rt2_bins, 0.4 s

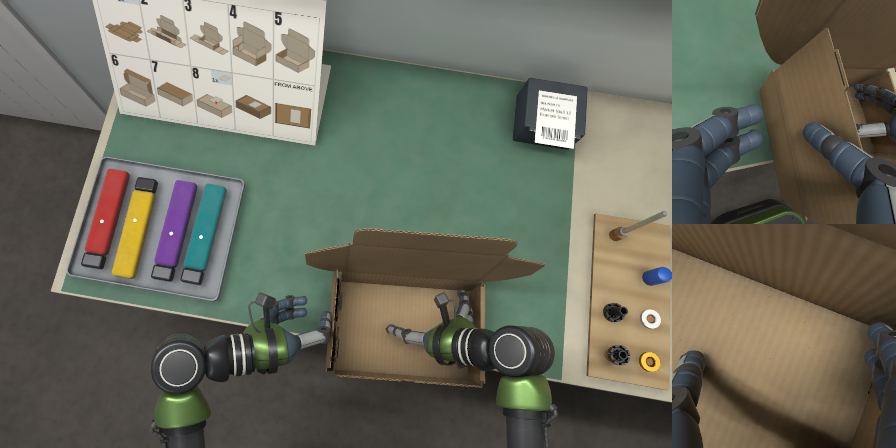R 623 -38 779, 40 22 -89, 54 -84 4, 126, tips 0 -75 146, 12 74 147, -12 74 147. L 578 174 887, 56 -45 -69, -20 -89 42, 32, tips 0 25 145, 12 -25 146, -12 -25 146. Base. Camera 509 127 1760, 25 4 -97, 18 -98 1

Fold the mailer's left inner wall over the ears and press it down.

0 128 128 128 128 128 128 0 128 128 128 128 128 128 128 128 128 129 120 128 126 137 132 183 128 129 129 128 128 128 128 128 128 128 128 128
